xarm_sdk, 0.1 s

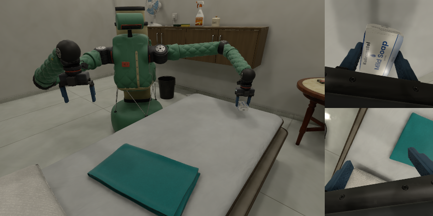R 882 -143 302, 0 0 -100, 0 100 0, 110. L 541 788 78, 0 0 -100, 15 99 0, 61. Camera 1639 199 614, -90 3 -44, 4 100 -2
right.set_servo_cartesian([882.3, -143.1, 302.3, -179.9, -0.1, 180.0])
right.set_gripper_position(850)
left.set_servo_cartesian([540.6, 788.5, 78.4, 180.0, 0.3, 171.5])
left.set_gripper_position(475)

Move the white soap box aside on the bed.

right.set_servo_cartesian([882.2, -143.3, 302.5, -179.9, -0.1, 180.0])
left.set_servo_cartesian([525.5, 818.3, 66.1, 180.1, 0.2, 173.9])
left.set_gripper_position(447)
